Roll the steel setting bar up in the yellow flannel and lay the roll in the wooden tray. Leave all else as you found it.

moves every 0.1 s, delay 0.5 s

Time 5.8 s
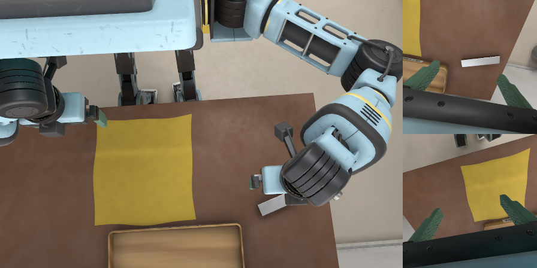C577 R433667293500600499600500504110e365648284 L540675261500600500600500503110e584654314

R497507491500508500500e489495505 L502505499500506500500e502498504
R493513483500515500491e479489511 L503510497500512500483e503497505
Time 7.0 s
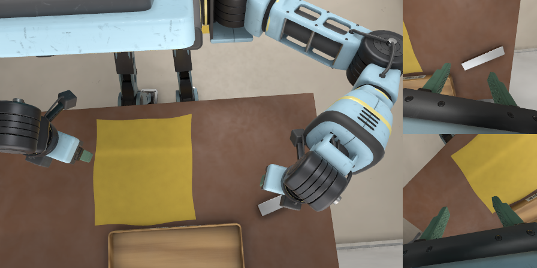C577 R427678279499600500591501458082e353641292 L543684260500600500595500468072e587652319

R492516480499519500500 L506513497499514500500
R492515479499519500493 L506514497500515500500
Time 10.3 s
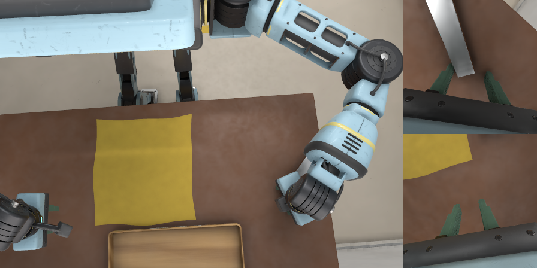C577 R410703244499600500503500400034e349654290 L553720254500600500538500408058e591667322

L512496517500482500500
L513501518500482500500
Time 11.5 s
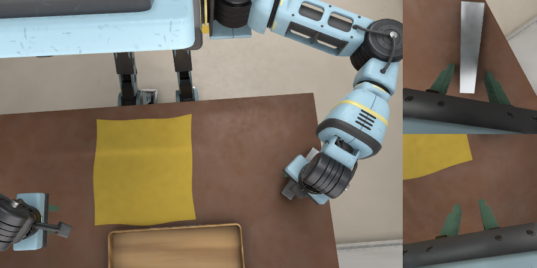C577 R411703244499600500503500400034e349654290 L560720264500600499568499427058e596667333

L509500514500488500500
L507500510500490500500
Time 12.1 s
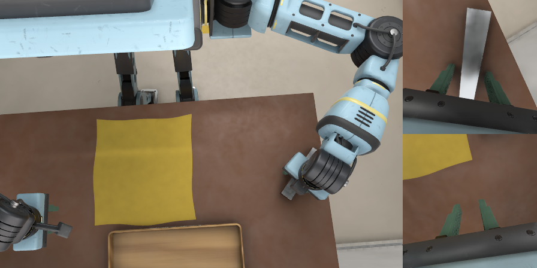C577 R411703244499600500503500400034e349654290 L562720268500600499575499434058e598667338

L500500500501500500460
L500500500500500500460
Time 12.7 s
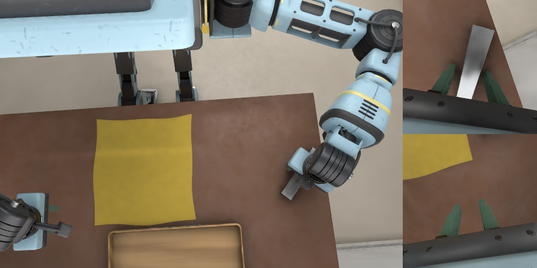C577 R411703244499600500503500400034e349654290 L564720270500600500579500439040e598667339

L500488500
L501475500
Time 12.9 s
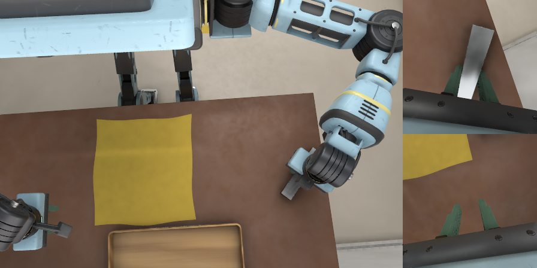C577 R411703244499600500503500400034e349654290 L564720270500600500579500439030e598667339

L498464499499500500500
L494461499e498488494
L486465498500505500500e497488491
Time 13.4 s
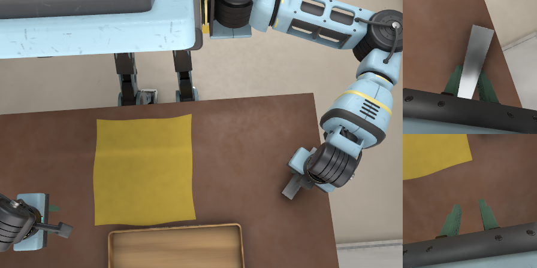C577 R411703244499600500503500400034e349654290 L564716270500600500580500439030e598666339

L494494500e499498498
Le500499500
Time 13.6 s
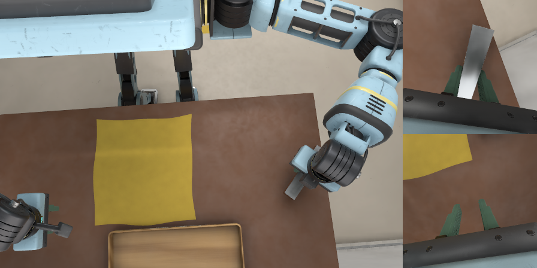C577 R411703244499600500503500400034e349654290 L563708270500600499580500439030e598664338

hold
L497498500
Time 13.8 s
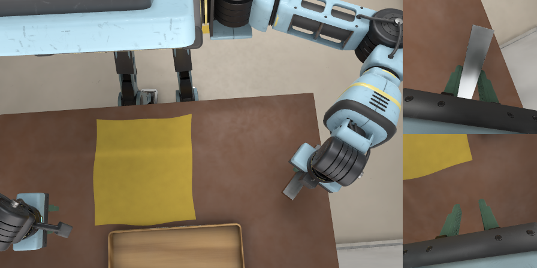C577 R411703244499600500503500400034e349653290 L559702269500600500575500434030e597662335

L482499499500504500500
L464501498500508500500
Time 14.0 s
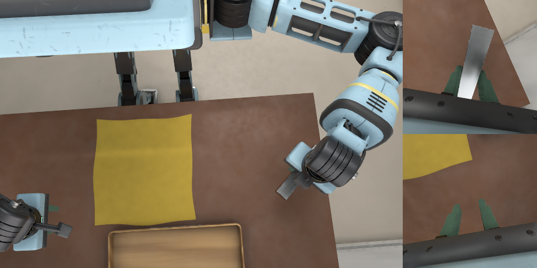C577 R411704244499600501503501400034e349654290 L557701269500600500574500432030e597662334

L450502497500511500500
L444501496500512500500e483495466
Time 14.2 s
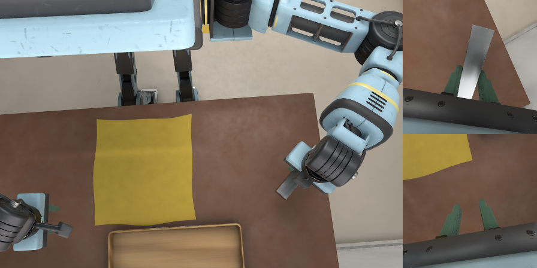C577 R411703244499600500503500400034e349654290 L558701269500600499574500433030e597662334

L443500497500513500500e479494464
L444499499500513500500e476494464
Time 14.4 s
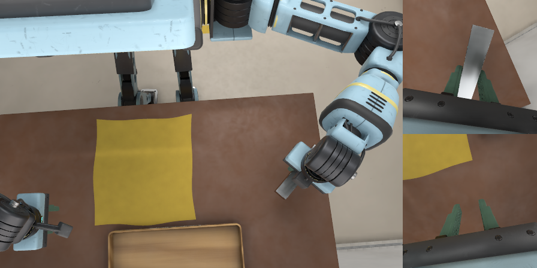C577 R411703244499600500503500400034e349654290 L555702269500600499573500431030e596662333

L445499499500513500500e474495464
L446499497500513500500e470495464
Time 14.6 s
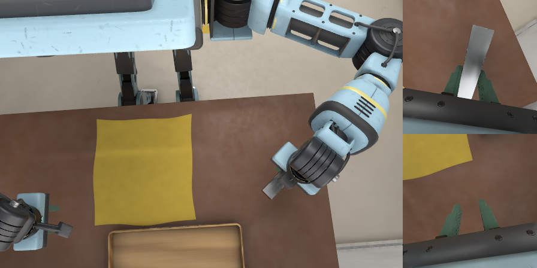C577 R411703244499600500503500400034e349654290 L544703269500600499567500426030e593661327

L446500496500513500500e467495465
L445500497500513500500e464495467
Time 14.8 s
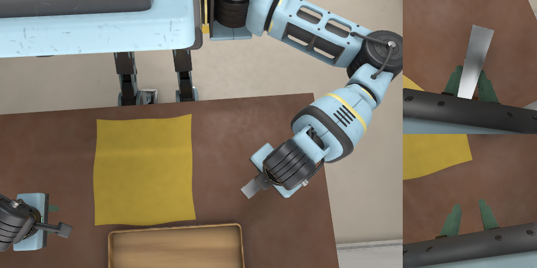C577 R411703244499600500503500400034e349653290 L532703268500600499559500419030e589660319

L445501498500513500500e462495469
L444502498500512500500e459498471
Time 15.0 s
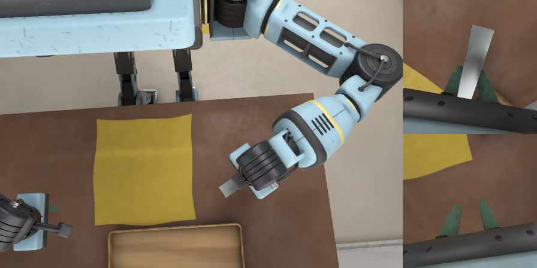C577 R411703244499600500503500400034e349654290 L520703268500600500551500414030e583659312

L444504499500512500500e456500473
L445507500500513500500e454501476
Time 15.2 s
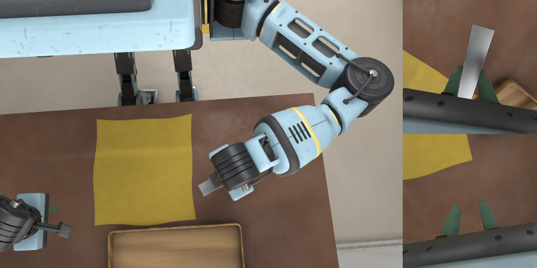C577 R411703244499600500503501400034e349654290 L508704267500600500543500410030e575658304

L447510499500513500500e456504480
L451511498499512501500e458505484
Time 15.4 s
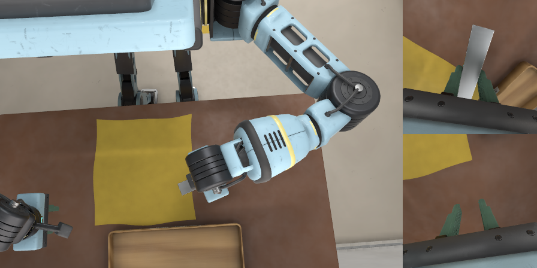C577 R411703244499600500503500400034e349654290 L497704267500600500534500406030e567657297

L458511498499510501500e462505488
L469509499500508500500e470504492
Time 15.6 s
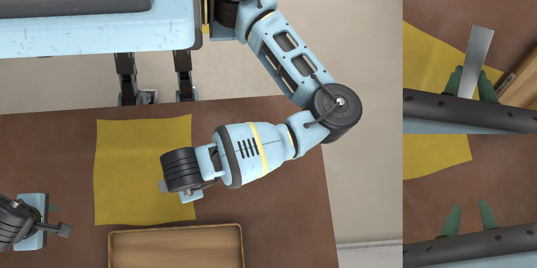C577 R411703244499600500503500400034e349654290 L484706267500600500525500403030e557657291

L483505500500505500500e483502496
Le495500499
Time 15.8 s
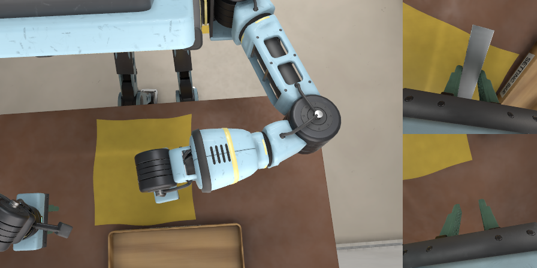C577 R411704244499600500503501400034e349654290 L473708267501600500515500401030e547658287

hold
hold
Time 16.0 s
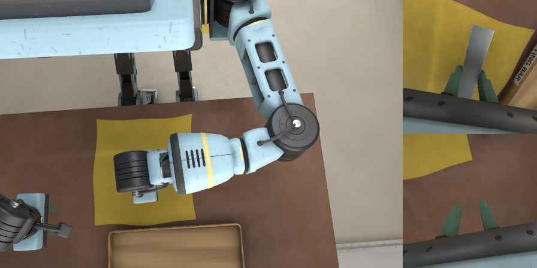C577 R410703244499600500503500400034e349654290 L463711266500600500507500400030e538660284

L503506500
L506513500501500500500
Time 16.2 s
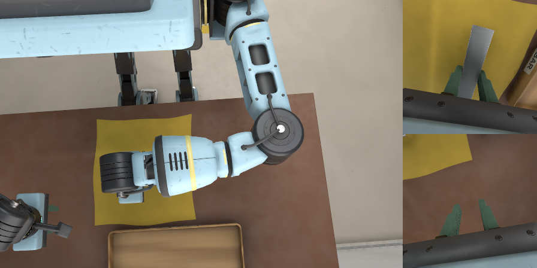C577 R410704244499600500503500400034e349654290 L459713267500600500503500400030e534661283

L505515500
L502512500
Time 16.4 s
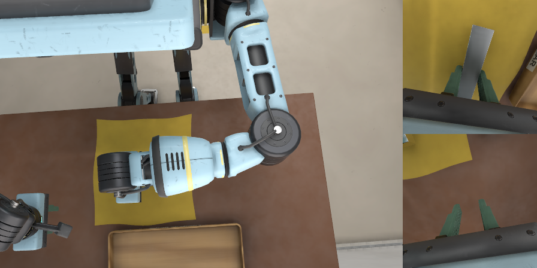C577 R411703244499600500503500400034e349654290 L459713266500600500503500400030e534660283

L500506500
hold
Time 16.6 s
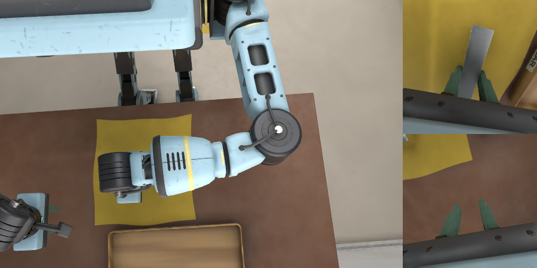C577 R410703244499600500503500400034e349654290 L459714266500600499503499400030e535661283

hold
L500500500500499500516
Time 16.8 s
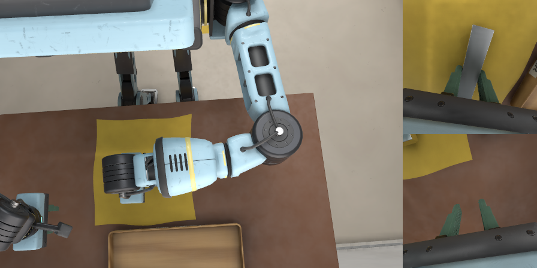C577 R411703244499600500503500400034e349654290 L460718266500600501503501400030e536664283

hold
L500500501500500500500
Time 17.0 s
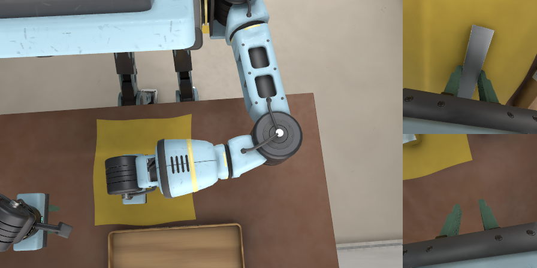C577 R411703244499600500503500400034e349654290 L460720266500600501503501400030e536665283

hold
L500498500
L500487500
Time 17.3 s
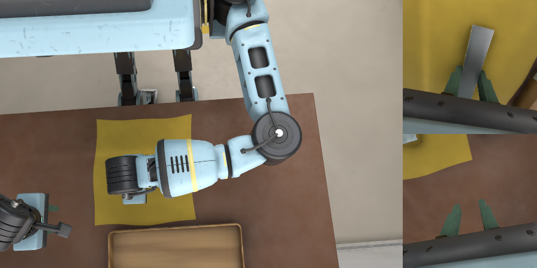C577 R411703244499600500503500400034e349654290 L460720266500600500503500400030e536665283

R502500500 L500476498
R514502500 L507473492500500500503e504484502
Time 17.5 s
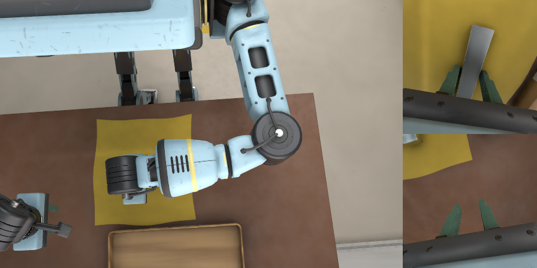C577 R411703244499600500503500400034e349654290 L460720266500600500504500400046e536665283

R527504499 L516477485500500500494e511485504
R537507499 L528487477
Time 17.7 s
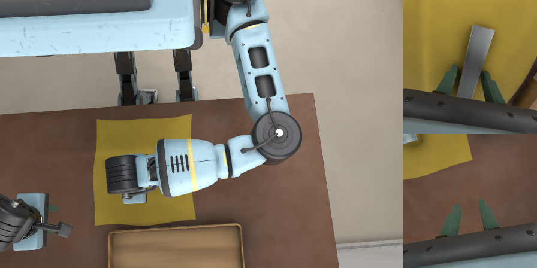C577 R411703244499600500503500400034e349654290 L460720266500600500503500400046e536665283

R542508499 L535496472500500500488
R541509499 L537502470
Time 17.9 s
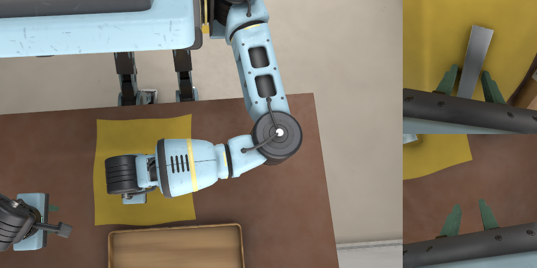C577 R411703244499600500503500400034e349654290 L460716266500600500503500400046e536662283

R537509499 L534503471
R531508500 L528502476
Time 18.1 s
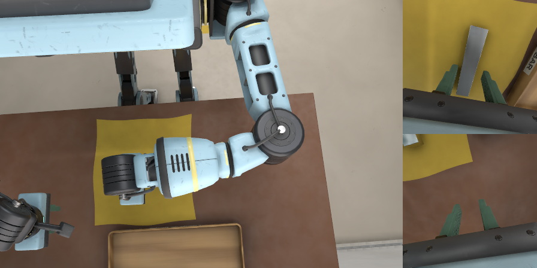C577 R414704244499600500503500400034e353654288 L462710264500600500503500400049e538659284

R524505500 L521501482
R513502500 L512501490
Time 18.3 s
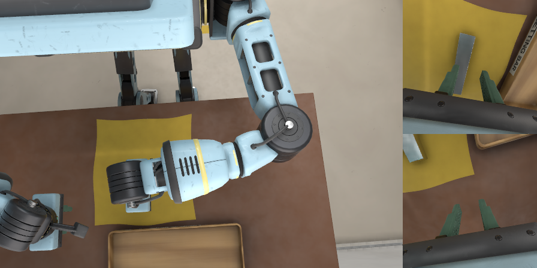C577 R423706244499600501503501400034e360654284 L469708259500600500503500400036e542659285

L504501497500500500503
hold
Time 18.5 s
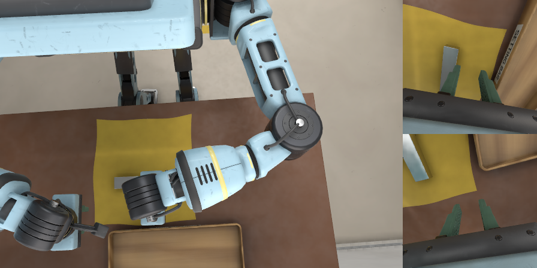C577 R431707243499600501503501400034e367655282 L477709252499600500503501400036e546660286

L499499500500500499496
hold
